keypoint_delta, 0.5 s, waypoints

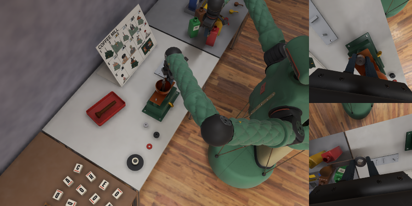R 358 1142 1160, 0 100 0, -51 0 -86, 33. L 138 1245 885, 0 100 0, 29 0 -96, 26. Camera 1384, 4 86 51, 100 -4 0

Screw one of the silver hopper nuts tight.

R500500500483499472517499529 L498499500501501490500501510
